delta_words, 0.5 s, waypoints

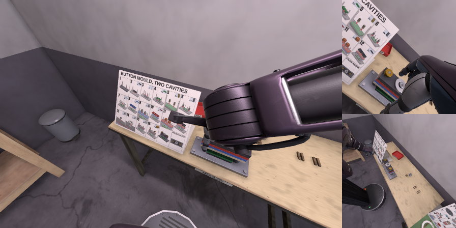R 104 289 197, -1 100 0, 42 1 91, 48, tips 13 -2 106, 13 80 106, 5 37 62, -8 34 55, -18 33 50. Base. Camera 562, 0 72 69, 100 0 0

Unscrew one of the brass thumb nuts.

R right 110 down 31 away 35 tipaway 0 close 7t500506500i500493500m500500500r499500500l500500500 B500500500
